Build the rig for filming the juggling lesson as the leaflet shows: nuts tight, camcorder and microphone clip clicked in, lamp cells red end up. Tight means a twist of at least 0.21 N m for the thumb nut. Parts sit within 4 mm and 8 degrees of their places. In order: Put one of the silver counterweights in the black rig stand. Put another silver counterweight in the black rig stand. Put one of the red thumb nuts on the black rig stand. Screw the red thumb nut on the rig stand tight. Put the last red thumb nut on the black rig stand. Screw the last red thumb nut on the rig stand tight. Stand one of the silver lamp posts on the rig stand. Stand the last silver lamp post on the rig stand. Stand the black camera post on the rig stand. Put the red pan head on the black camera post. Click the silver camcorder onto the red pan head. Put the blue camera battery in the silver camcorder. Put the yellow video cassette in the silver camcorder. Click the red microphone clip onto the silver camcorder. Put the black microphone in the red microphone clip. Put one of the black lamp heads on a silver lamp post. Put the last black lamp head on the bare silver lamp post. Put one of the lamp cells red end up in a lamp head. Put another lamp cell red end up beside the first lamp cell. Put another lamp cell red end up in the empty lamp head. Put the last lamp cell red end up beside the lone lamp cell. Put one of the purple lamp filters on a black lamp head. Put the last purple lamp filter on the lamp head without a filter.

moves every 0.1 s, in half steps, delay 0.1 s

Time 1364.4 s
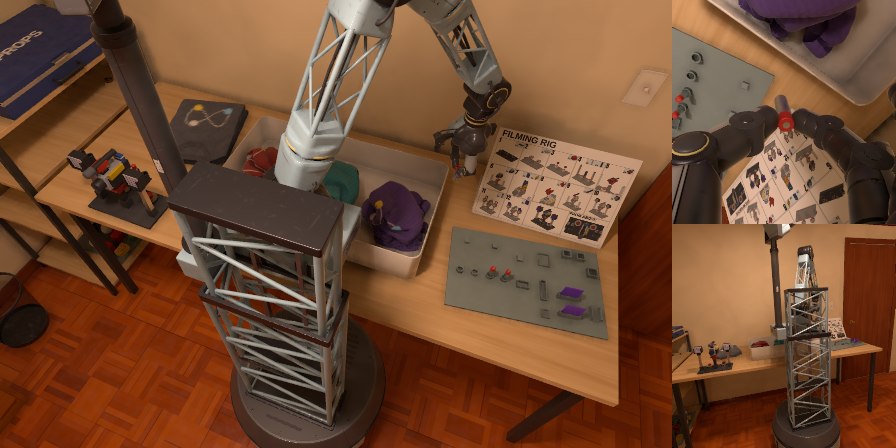C553 R584722475499600506477494597009t500484676i530594676m500516678r470594676e517568430

R360500602502442501500
R354502592501442503500
R350506586503442504500
R345506579503442504500
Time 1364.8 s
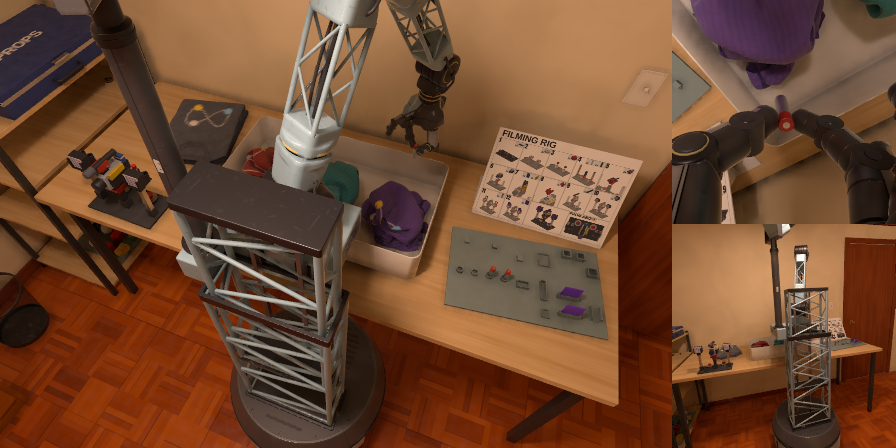C553 R556722496496600505440494580009t500484676i530594676m500516678r470594676e509567434

R340502574501442503500
R337498573501442503500
R338500571503442504500
R337498566503442504500
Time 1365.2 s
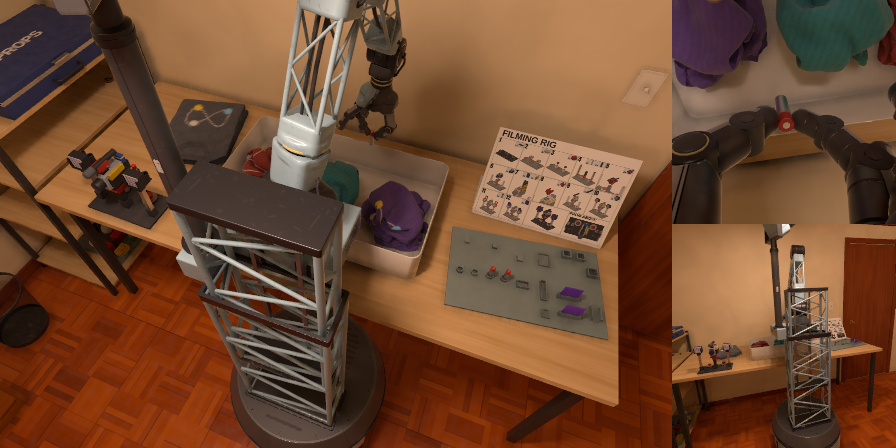C553 R524723512494600503413493549009t500484676i530594676m500516678r470594676e502566439

R336496561501442503500
R332500550501442503500
R328506540501442503500
R328504526503444504500
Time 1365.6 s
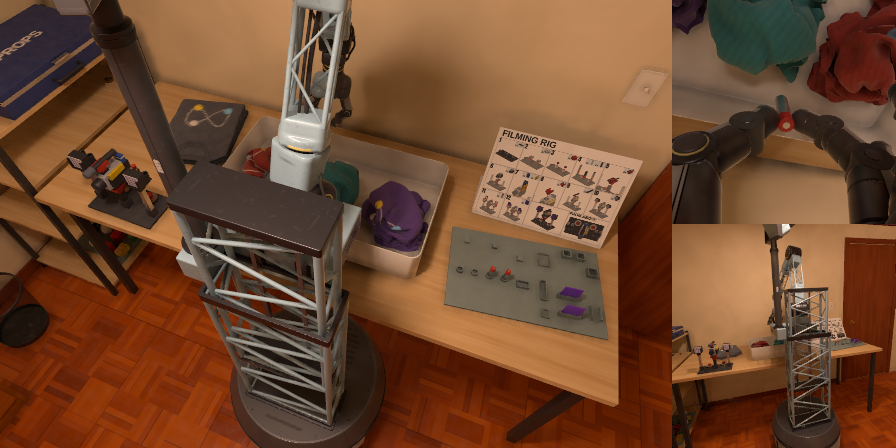C553 R491722524493600500401493509009t500484676i530594676m500516678r470594676e498567446

R327502515500444504500
R330502499500442504500
R333504489500442504500
R332502475501442503500
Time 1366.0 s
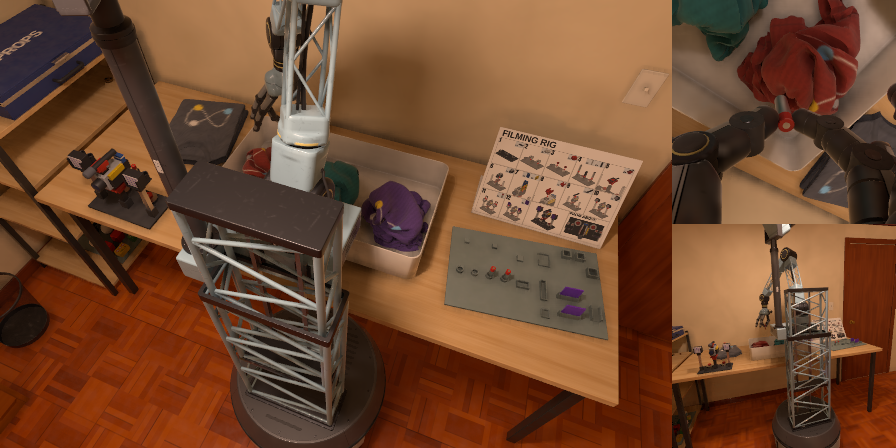C553 R455723528492600497405492469009t500484676i530594676m500516678r470594676e492570456

R330498465501442503500
R332496453501442503500
R337498442498442504500
R341500433498444504500
